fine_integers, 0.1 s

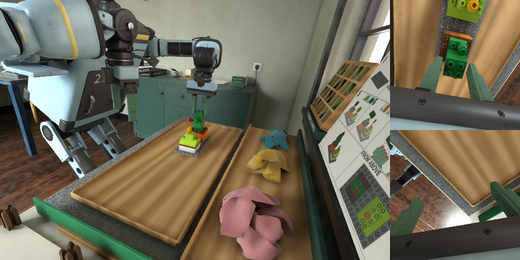R 357 -231 200, 0 0 -100, 87 -50 0, 110. L 473 75 137, 0 0 -100, -100 -3 0, 40. Base. Camera 721 -639 373, -32 86 -39, 93 37 7
35714,-23115,20023,27194,15713,-46,11000,47341,7506,13665,-22553,21863,-63,3962,0,0,0

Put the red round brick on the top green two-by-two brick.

35709,-23114,20005,27195,15714,-50,11000,47346,7507,13930,-22565,21859,-42,4562,1,-1,0
